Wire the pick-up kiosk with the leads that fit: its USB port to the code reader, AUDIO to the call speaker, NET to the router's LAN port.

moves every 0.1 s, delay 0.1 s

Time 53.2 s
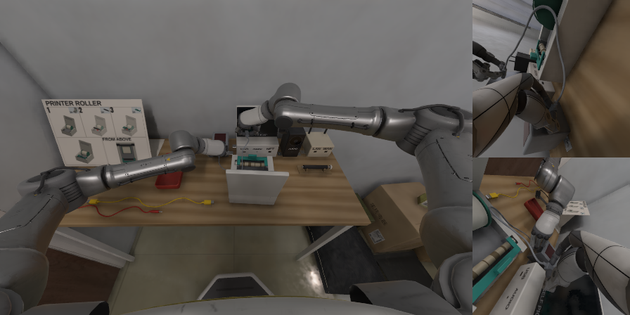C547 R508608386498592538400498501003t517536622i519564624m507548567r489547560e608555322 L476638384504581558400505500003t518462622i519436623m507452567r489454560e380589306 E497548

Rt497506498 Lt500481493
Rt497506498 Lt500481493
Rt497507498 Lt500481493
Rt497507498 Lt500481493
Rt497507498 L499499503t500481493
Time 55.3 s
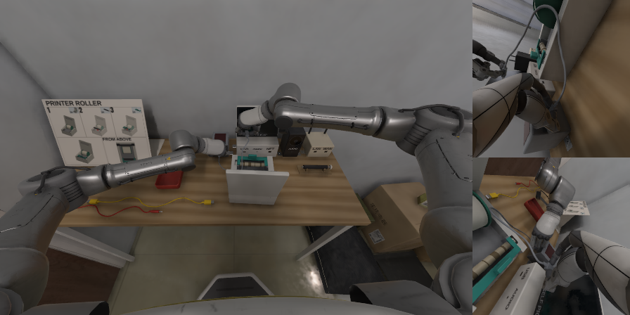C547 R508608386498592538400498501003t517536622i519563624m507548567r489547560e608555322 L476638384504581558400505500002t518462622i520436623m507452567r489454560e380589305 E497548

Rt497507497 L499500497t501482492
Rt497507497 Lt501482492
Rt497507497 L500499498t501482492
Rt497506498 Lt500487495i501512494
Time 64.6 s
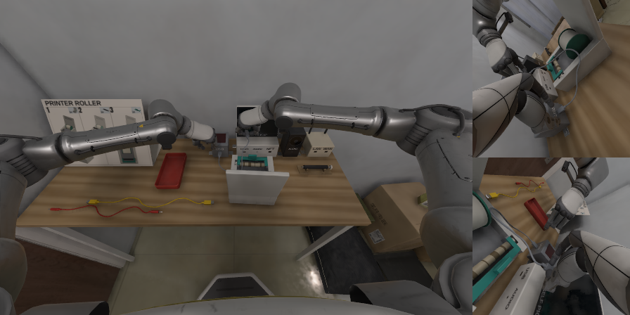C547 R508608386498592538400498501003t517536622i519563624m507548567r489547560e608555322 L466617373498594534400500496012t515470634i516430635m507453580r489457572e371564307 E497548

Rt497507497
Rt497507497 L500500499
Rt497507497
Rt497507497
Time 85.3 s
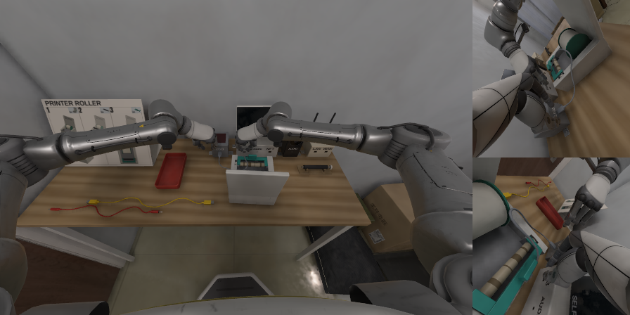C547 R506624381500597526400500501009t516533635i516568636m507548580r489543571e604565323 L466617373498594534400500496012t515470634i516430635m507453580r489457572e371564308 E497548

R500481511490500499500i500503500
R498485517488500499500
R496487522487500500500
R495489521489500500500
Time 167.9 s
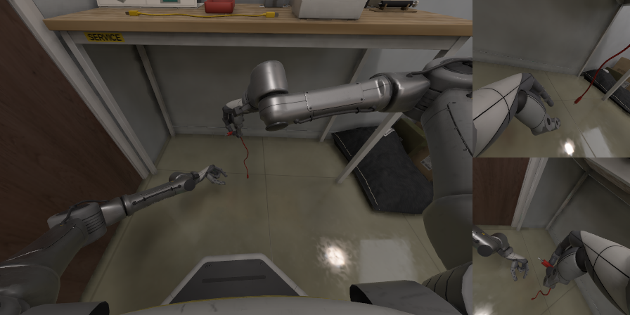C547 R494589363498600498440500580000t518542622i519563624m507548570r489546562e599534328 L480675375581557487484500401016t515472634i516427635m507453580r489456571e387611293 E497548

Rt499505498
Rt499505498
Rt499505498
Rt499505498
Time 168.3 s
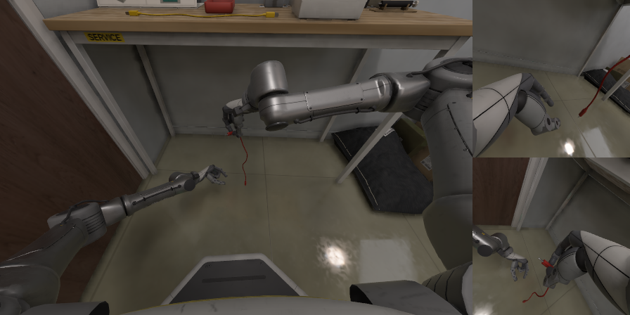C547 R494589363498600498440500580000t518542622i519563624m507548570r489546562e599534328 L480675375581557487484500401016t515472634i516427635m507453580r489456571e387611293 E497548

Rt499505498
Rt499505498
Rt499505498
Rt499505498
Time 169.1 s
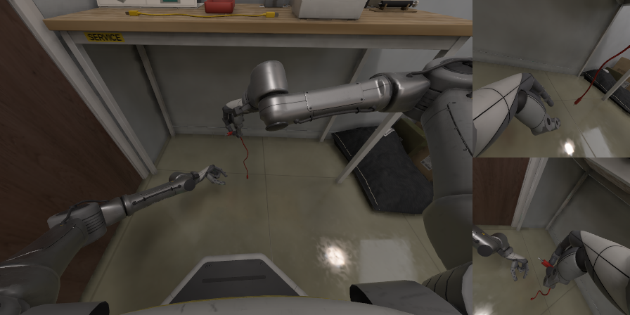C547 R494589363498600498440500580000t518542622i519563624m507548570r489546562e599534328 L480675375581557487484500401016t515472634i516427635m507453580r489456571e387611293 E497548

Rt499505498
Rt499505498
Rt499505498
Rt499505498
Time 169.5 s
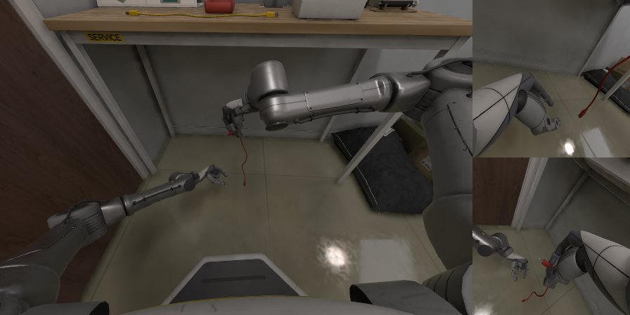C547 R494589363498600498440500580000t518542622i519563624m507548570r489546562e599534328 L480675375581557487484500401016t515472634i516427635m507453580r489456571e387611293 E497548

Rt499505498
Rt499505498
Rt499505498
Rt499505498
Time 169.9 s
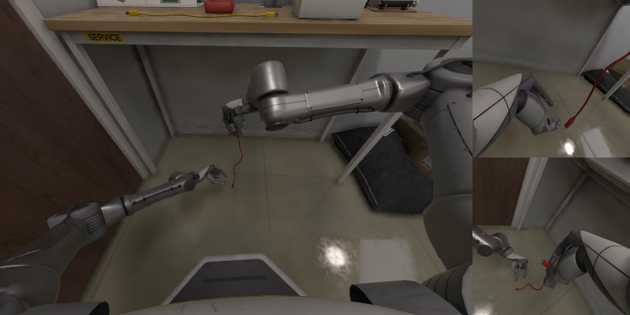C547 R494589363498600498440500580000t518542622i519563624m507548570r489546562e599534328 L480675375581557487484500401016t515472634i516427635m507453580r489456571e387611293 E497548

Rt499505498
Rt499505498
Rt499505498
Rt499505498
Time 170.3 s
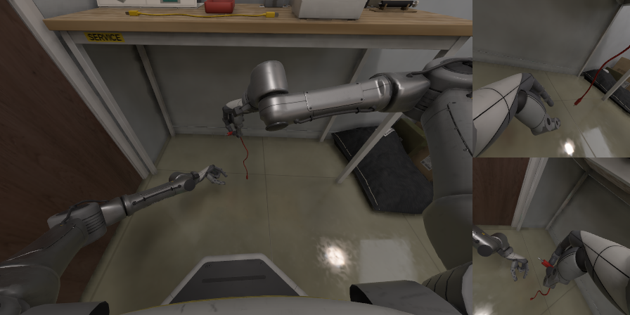C547 R494589363498600498440500580000t518542622i519563624m507548570r489546562e599534328 L480675375581557487484500401016t515472634i516427635m507453580r489456571e387611293 E497548

Rt499505498
Rt499505498
Rt499505498
Rt499505498
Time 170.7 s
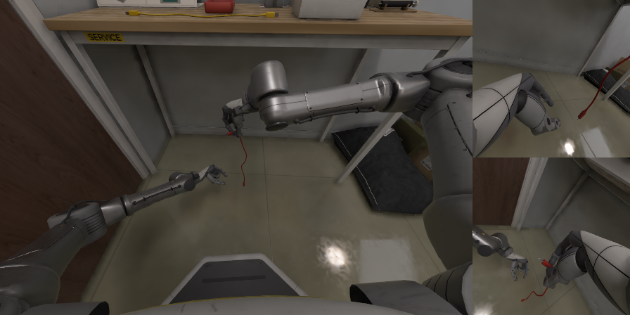C547 R494589363498600498440500580000t518542622i519563624m507548570r489546562e599534328 L480675375581557487484500401016t515472634i516427635m507453580r489456571e387611293 E497548

Rt499505498
Rt499505498
Rt499505498
Rt499505498
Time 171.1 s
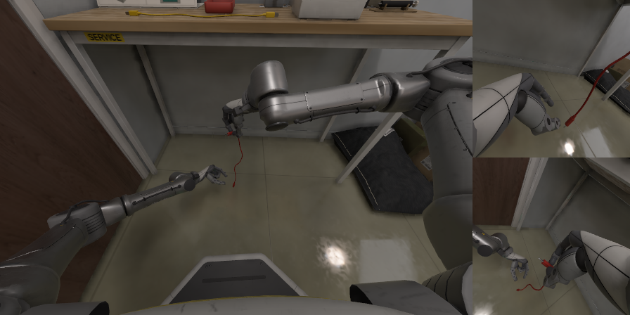C547 R494589363498600498440500580000t518542622i519563624m507548570r489546562e599534328 L480675375581557487484500401016t515472634i516427635m507453580r489456571e387611293 E497548

Rt499505498
Rt499505498
Rt499505498
Rt499505498
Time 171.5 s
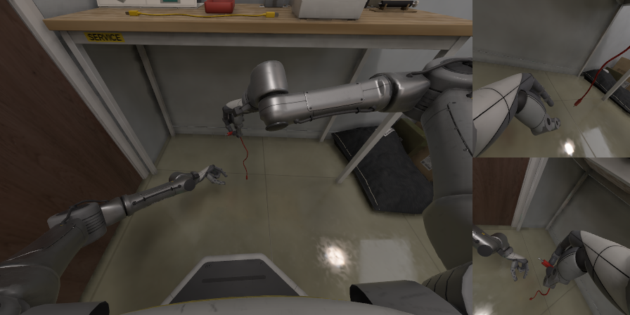C547 R494589363498600498440500580000t518542622i519563624m507548570r489546562e599534328 L480675375581557487484500401016t515472634i516427635m507453580r489456571e387611293 E497548

Rt499505498
Rt499505498
Rt499505498
Rt499505498
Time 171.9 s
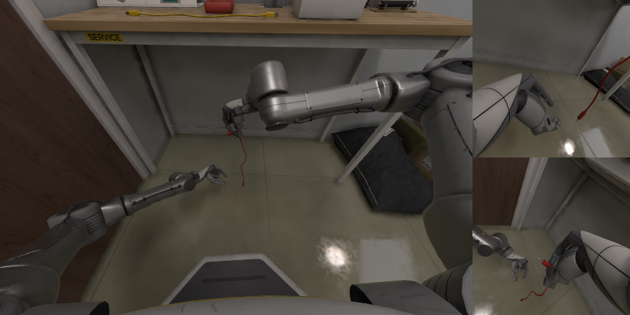C547 R494589363498600498440500580000t518542622i519563624m507548570r489546562e599534328 L480675375581557487484500401016t515472634i516427635m507453580r489456571e387611293 E497548

Rt499505498
Rt499505498
Rt499505498
Rt499505498
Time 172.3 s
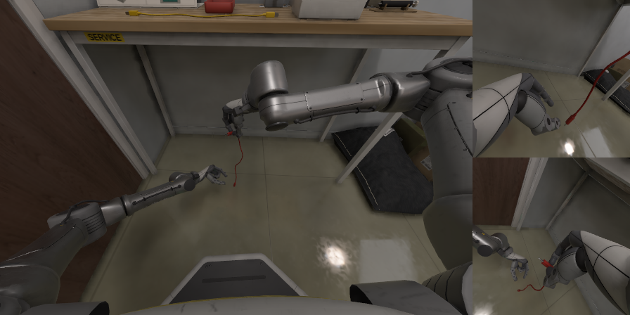C547 R494589363498600498440500580000t518542622i519563624m507548570r489546562e599534328 L480675375581557487484500401016t515472634i516427635m507453580r489456571e387611293 E497548

Rt499505498
Rt499505498
Rt499505498
Rt499505498
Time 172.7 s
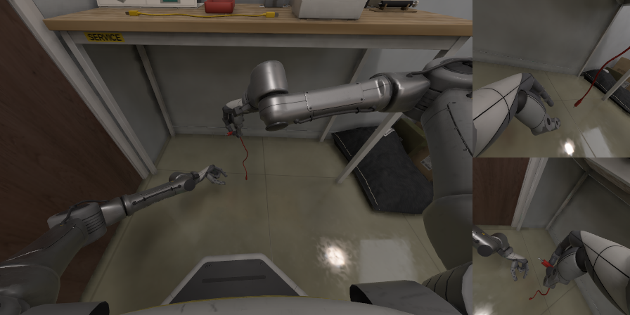C547 R494589363498600498440500580000t518542622i519563624m507548570r489546562e599534328 L480675375581557487484500401016t515472634i516427635m507453580r489456571e387611293 E497548

Rt499505498
Rt499505498
Rt499505498
Rt499505498
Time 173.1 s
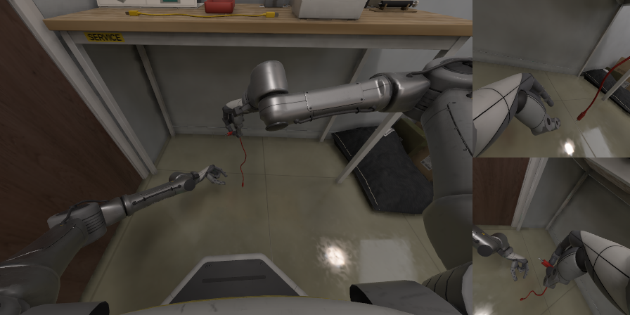C547 R494589363498600498440500580000t518542622i519563624m507548570r489546562e599534328 L480675375581557487484500401016t515472634i516427635m507453580r489456571e387611293 E497548

Rt499505498
Rt499505498
Rt499505498
Rt499505498
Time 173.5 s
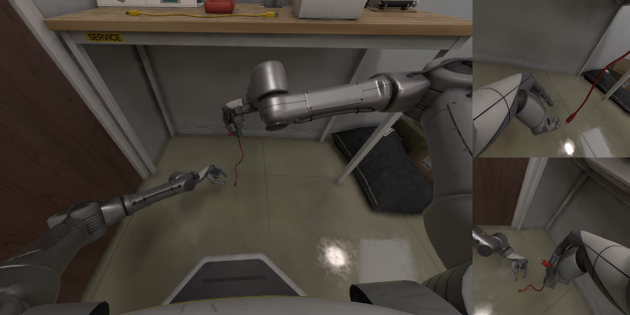C547 R494589363498600498440500580000t518542622i519563624m507548570r489546562e599534328 L480675375581557487484500401016t515472634i516427635m507453580r489456571e387611293 E497548

Rt499505498
Rt499505498
Rt499505498
Rt499505498
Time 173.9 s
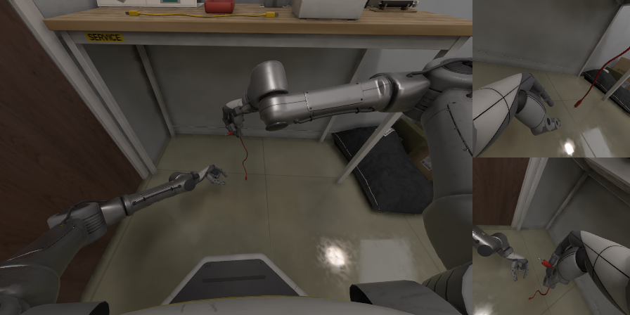C547 R494589363498600498440500580000t518542622i519563624m507548570r489546562e599534328 L480675375581557487484500401016t515472634i516427635m507453580r489456571e387611293 E497548

Rt499505498
Rt499505498
Rt499505498
Rt499505499
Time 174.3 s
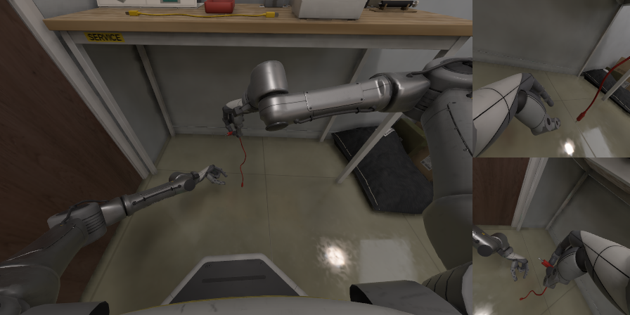C547 R494589363498600498440500580000t518542622i519563624m507548570r489546562e599534328 L480675375581557487484500401016t515472634i516427635m507453580r489456571e387611293 E497548

Rt499505499
Rt499505498
Rt499505498
Rt499505498
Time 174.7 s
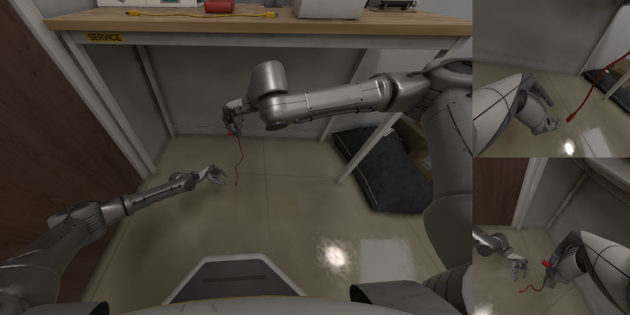C547 R494589363498600498440500580000t518542623i519563624m507548570r489546562e599534328 L480675375581557487484500401016t515472634i516427635m507453580r489456571e387611293 E497548

Rt499505498
Rt499505498
Rt499505498
Rt499505498
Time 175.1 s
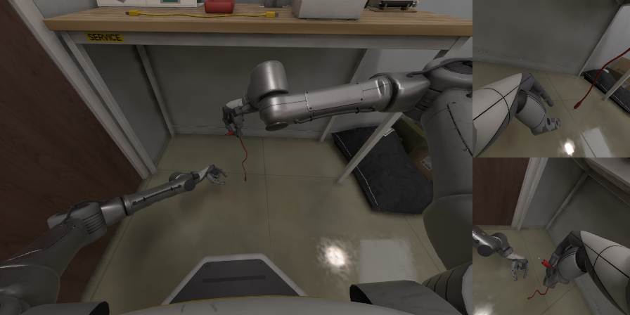C547 R494589363498600498440500580000t518542623i519563624m507548570r489546562e599534328 L480675375581557487484500401016t515472634i516427635m507453580r489456571e387611293 E497548

Rt499505498
Rt499505498
Rt499505498
Rt499505498
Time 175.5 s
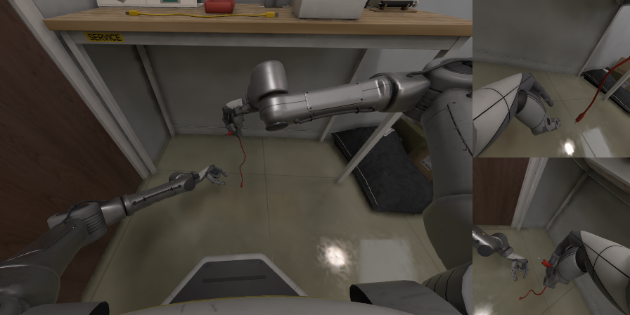C547 R494589363498600498440500580000t518542623i519563624m507548570r489546562e599534328 L480675375581557487484500401016t515472634i516427635m507453580r489456571e387611293 E497548

Rt499505498
Rt499505498
Rt499505498
Rt499505498
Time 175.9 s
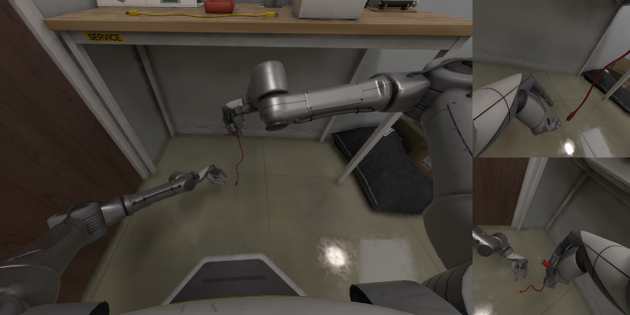C547 R494589363498600498440500580000t518542623i519563624m507548570r489546562e599534328 L480675375581557487484500401016t515472634i516427635m507453580r489456571e387611293 E497548

Rt499505498
Rt499505498
Rt499505498
Rt499505498
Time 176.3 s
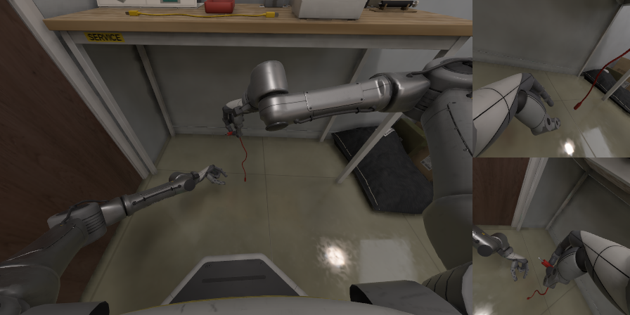C547 R494589363498600498440500580000t518542623i519563624m507548570r489546562e599534328 L480675375581557487484500401016t515472634i516427635m507453580r489456571e387611293 E497548

Rt499505498
Rt499505498
Rt499505498
Rt499505498
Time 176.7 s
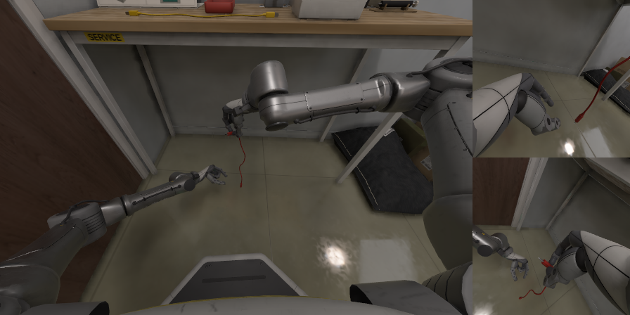C547 R494589363498600498440500580000t518542623i519563624m507548570r489546562e599534328 L480675375581557487484500401016t515472634i516427635m507453580r489456571e387611293 E497548

Rt500505498
Rt500505498
hold
hold
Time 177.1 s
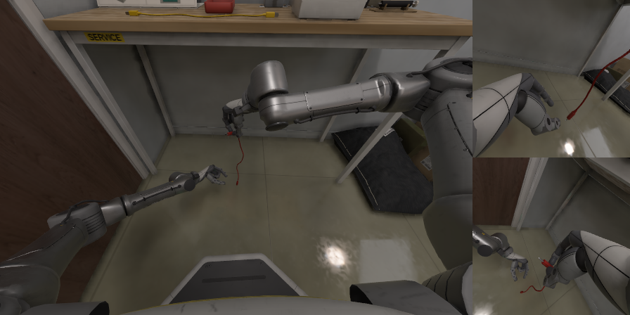C547 R494589363498600498440500580000t518542623i519563624m507548570r489546562e599534328 L480675375581557487484500401016t515472634i516427635m507453580r489456571e387611293 E497548

hold
hold
hold
hold
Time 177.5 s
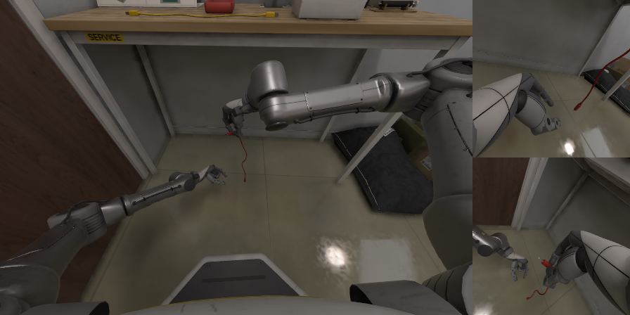C547 R494589363498600498440500580000t518542623i519563624m507548570r489546562e599534328 L480675375581557487484500401016t515472634i516427635m507453580r489456571e387611293 E497548

hold
hold
hold
hold
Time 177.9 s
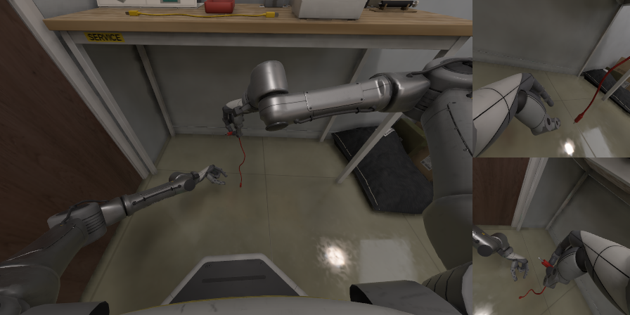C547 R494589363498600498440500580000t518542623i519563624m507548570r489546562e599534328 L480675375581557487484500401016t515472634i516427635m507453580r489456571e387611293 E497548

hold
hold
hold
hold
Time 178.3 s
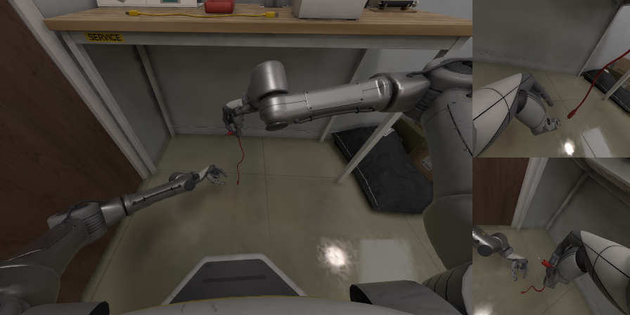C547 R494589363498600498440500580000t518542623i519563624m507548570r489546562e599534328 L480675375581557487484500401016t515472634i516427635m507453580r489456571e387611293 E497548

hold
hold
hold
hold
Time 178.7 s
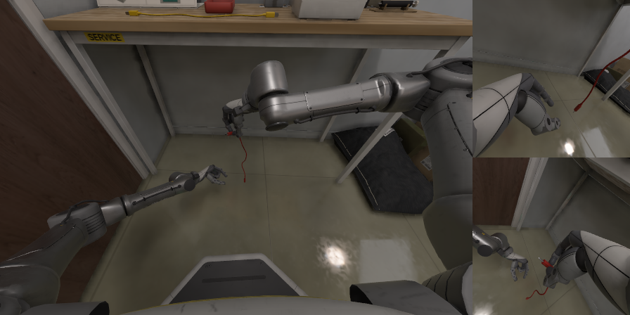C547 R494589363498600498440500580000t518542623i519563624m507548570r489546562e599534328 L480675375581557487484500401016t515472634i516427635m507453580r489456571e387611293 E497548

hold
hold
hold
hold
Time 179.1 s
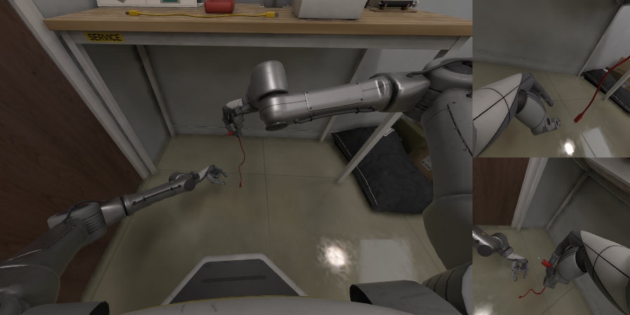C547 R494589363498600498440500580000t518542623i519563624m507548570r489546562e599534328 L480675375581557487484500401016t515472634i516427635m507453580r489456571e387611293 E497548

hold
hold
hold
hold
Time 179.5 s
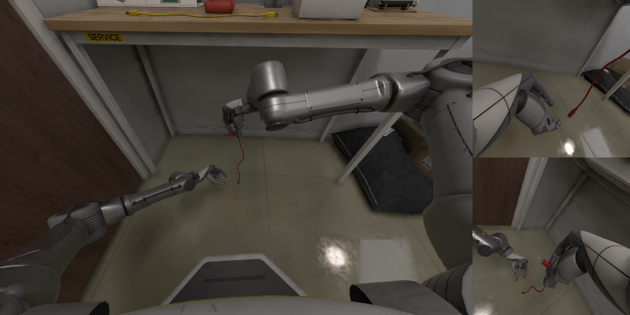C547 R494589363498600498440500580000t518542623i519563624m507548570r489546562e599534328 L480675375581557487484500401016t515472634i516427635m507453580r489456571e387611293 E497548

hold
hold
hold
hold
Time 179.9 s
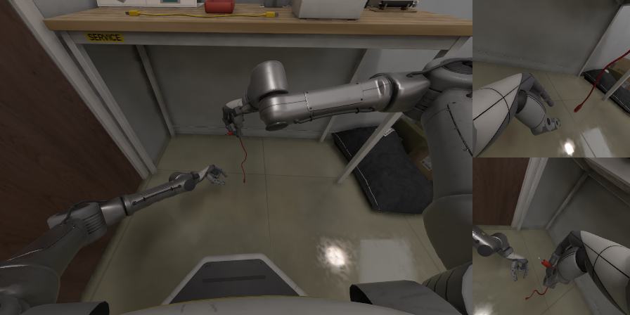C547 R494589363498600498440500580000t518542623i519563624m507548570r489546562e599534328 L480675375581557487484500401016t515472634i516427635m507453580r489456571e387611293 E497548

hold
hold
hold
hold
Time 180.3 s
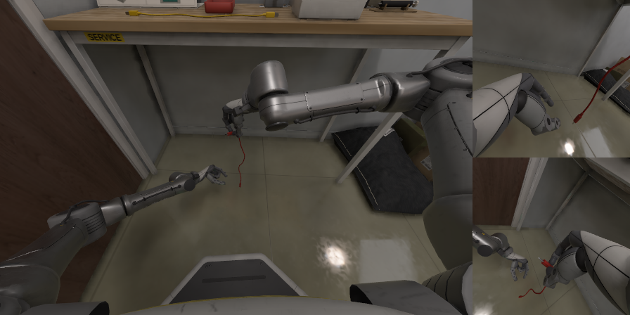C547 R494589363498600498440500580000t518542623i519563624m507548570r489546562e599534328 L480675375581557487484500401016t515472634i516427635m507453580r489456571e387611293 E497548

hold
hold
hold
hold
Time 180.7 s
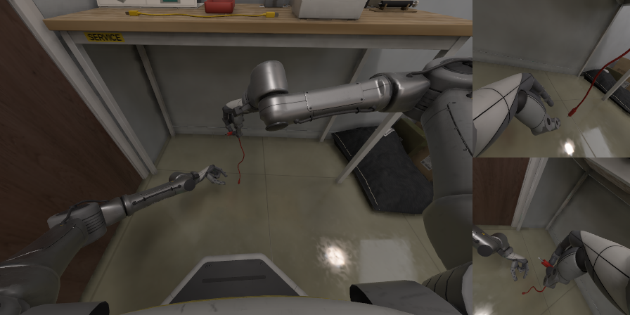C547 R494589363498600498440500580000t518542623i519563624m507548570r489546562e599534328 L480675375581557487484500401016t515472634i516427635m507453580r489456571e387611293 E497548

hold
hold
hold
hold
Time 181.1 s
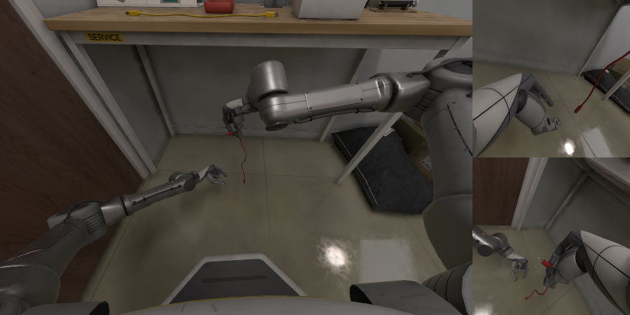C547 R494589363498600498440500580000t518542623i519563624m507548570r489546562e599534328 L480675375581557487484500401016t515472634i516427635m507453580r489456571e387611293 E497548

hold
hold
hold
hold
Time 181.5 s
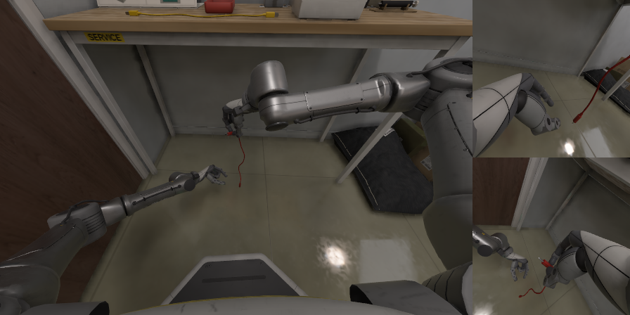C547 R494589363498600498440500580000t518542623i519563624m507548570r489546562e599534328 L480675375581557487484500401016t515472634i516427635m507453580r489456571e387611293 E497548

hold
hold
hold
hold
